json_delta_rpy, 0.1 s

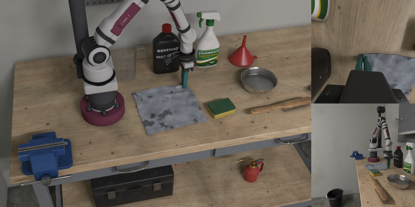R 347 68 15, 0 0 -100, 9 -100 0, 3. Camera -44 -1148 1118, 16 71 -69, 98 -22 0

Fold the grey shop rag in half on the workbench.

{"arm": {"position": {"x": 0.2, "y": -1.8, "z": 10.0}, "grip": 0.01}}
